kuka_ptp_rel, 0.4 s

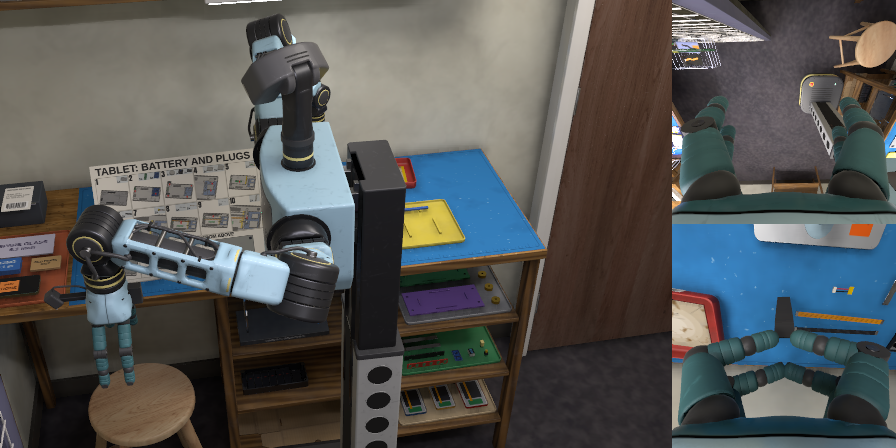R joints 0 124 -114 97 40 34 36, -65 -636 955, 1 -5 -100, 100 9 0, 9, tips 19 -12 109, 19 13 109, -19 6 107, -19 -5 107. L joints -1 121 20 96 123 -103 106, 387 409 1290, 0 0 -100, 0 -100 0, 112, tips 19 66 131, 19 -66 131, -19 -66 131, -19 66 131. Torso joints 789. Base. Camera 207 1409 2227, -13 -80 -59, -99 16 1

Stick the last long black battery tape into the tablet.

R: PTP_REL {A1 -1.95, A2 2.27, A3 3.26, A4 1.18, A5 -2.28, A6 0.06, A7 -0.43}
R: GRIP(0.0)
